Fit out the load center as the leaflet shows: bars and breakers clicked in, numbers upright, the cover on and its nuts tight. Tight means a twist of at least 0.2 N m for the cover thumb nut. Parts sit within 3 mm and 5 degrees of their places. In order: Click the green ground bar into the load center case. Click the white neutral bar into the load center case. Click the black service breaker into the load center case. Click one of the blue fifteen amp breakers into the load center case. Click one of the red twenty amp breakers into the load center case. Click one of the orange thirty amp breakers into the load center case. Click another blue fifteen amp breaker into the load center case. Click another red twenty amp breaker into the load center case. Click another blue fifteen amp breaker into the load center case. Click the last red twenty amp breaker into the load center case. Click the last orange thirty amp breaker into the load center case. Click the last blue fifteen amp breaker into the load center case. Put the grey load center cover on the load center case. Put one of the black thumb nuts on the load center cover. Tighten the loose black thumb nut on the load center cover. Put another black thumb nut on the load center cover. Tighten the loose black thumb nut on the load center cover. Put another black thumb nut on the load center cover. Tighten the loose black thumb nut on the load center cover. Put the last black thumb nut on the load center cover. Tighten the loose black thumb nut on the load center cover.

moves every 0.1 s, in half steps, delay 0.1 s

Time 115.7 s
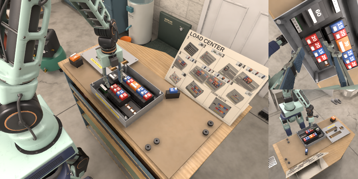C549 R473659406502600500589498545054e456523350

R423502578500546500500
R420500579502546501500
R420500579502546501500
R425500579502546501500
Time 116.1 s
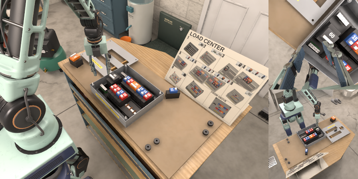C549 R454659426501600500600499507054e447526365

R424502580502546501500
R422500580502548501500
R421500577502546501500
R422500580502546501500
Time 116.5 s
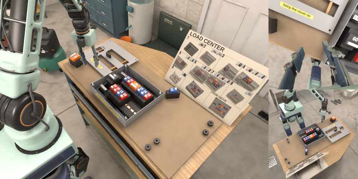C549 R437659443501600500596499472054e439531377

R422500580500546500500
R423502578500544500500
R428504571502540501500
R439508563502532501500
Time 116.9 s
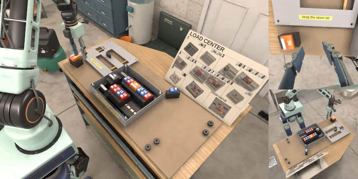C549 R422659458501600499583499445054e431538386

R458522544502520501500
R478534522502508501500
R494524508502502501500
hold
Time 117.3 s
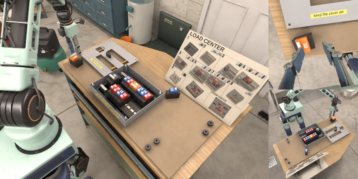C549 R414664466500600499576500434054e425546394

R500500500
hold
R499500502
R489500513
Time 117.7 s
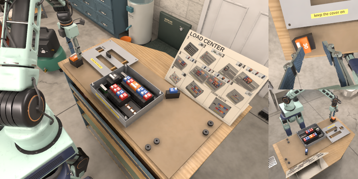C549 R414665467500600500576500434054e425546395

R477504524500498500500
R471516526501496498500
R479528521501496498500
R487538512
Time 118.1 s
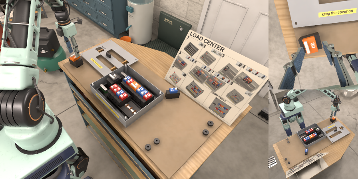C549 R409667471500600500577500436054e422550397

R497542505502498501492
R500528500
R501512498500500500471
R500504500
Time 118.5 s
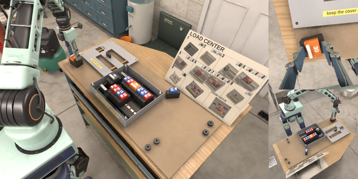C549 R408674472500600501577500437043e421555400

R500504500
hold
hold
R500482500
R500458500
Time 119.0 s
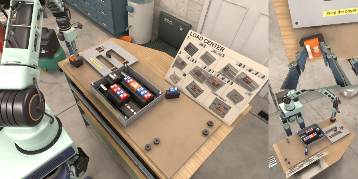C549 R408674472500600500577500437037e421555401

R500424500
R504402497e513454469
R518404482500492500500e522446460
R537422462499482502500
